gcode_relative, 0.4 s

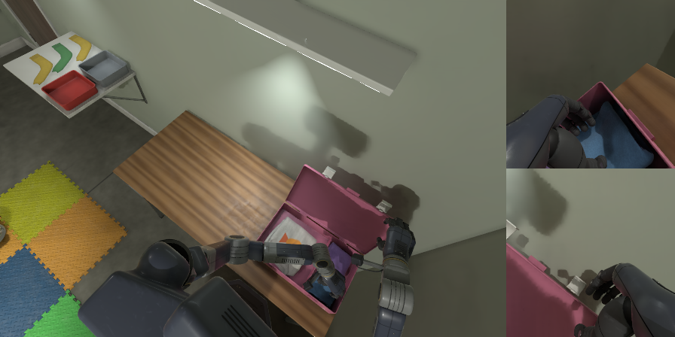R 558 -233 392, 52 7 -85, 84 11 53, 44, tips 15 17 124, 21 76 125, 4 77 125, -13 77 122, -27 79 109. L 386 -232 50, -1 0 -100, 10 100 0, 44, tips 15 -17 124, 21 -77 125, 4 -76 125, -13 -76 122, -27 -79 109. Base. Camera 113 18 1161, 43 25 -87, 58 -81 6

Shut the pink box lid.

T1 G91 G1 X0.0 Y0.0 Z0.0 A0.0 B0.0 C0.0 S44.7
T2 G91 G1 X0.6 Y1.8 Z31.2 A0.1 B-0.2 C0.7 S44.8
